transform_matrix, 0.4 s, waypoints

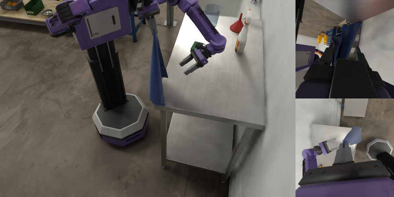R 494 128 1323, 40 6 -91, -44 -86 -25, 3. L 560 268 1077, -21 -80 -57, 97 -25 0, 61. Camera 1306 -314 1951, -58 27 -77, 48 88 -5
right matrix: 0.801 -0.442 0.404 0.494 -0.506 -0.860 0.061 0.128 0.320 -0.253 -0.913 1.323; gripper: 0.003
left matrix: 0.146 0.967 -0.208 0.560 0.550 -0.254 -0.795 0.268 -0.822 0.002 -0.569 1.077; gripper: 0.061

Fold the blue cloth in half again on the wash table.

right matrix: 0.802 -0.440 0.404 0.494 -0.503 -0.862 0.061 0.128 0.321 -0.252 -0.913 1.324; gripper: 0.000
left matrix: 0.208 0.936 -0.283 0.557 0.548 -0.351 -0.759 0.257 -0.810 0.003 -0.586 1.077; gripper: 0.051
